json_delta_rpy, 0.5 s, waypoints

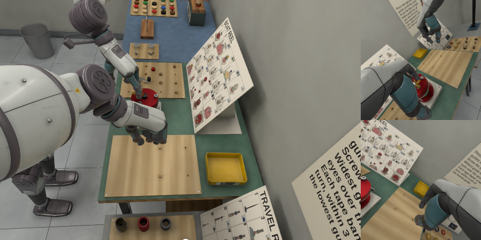R 623 -235 168, 0 0 -100, 100 -1 0, 11, tips 22 36 153, 23 80 155, 9 55 92. L 538 0 145, 0 0 -100, -87 50 0, 61, tips 21 -3 153, 22 -115 154, 9 -54 93. Base. Camera 643 -603 728, 11 62 -78, 99 -7 8

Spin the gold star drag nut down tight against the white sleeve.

{"right": {"position": {"x": -0.4, "y": 0.3, "z": 0.6}, "grip": 0.10, "thumb": {"thumb_x": -0.7, "thumb_y": -0.3, "thumb_z": 0.0}, "index": {"index_x": -0.1, "index_y": -0.1, "index_z": 0.0}, "middle": {"middle_x": 0.0, "middle_y": 0.6, "middle_z": -0.4}}, "left": {"position": {"x": -9.1, "y": 0.8, "z": -0.8}, "rotation": {"roll": 0.2, "pitch": 0.3, "yaw": -0.3}, "grip": 0.38, "thumb": {"thumb_x": 0.1, "thumb_y": -0.1, "thumb_z": 0.0}, "index": {"index_x": 1.0, "index_y": 12.2, "index_z": 1.0}, "middle": {"middle_x": 0.0, "middle_y": -0.5, "middle_z": -0.5}}, "base": {"forward": 0.1, "left": 0.0, "turn_left": 0.0}}
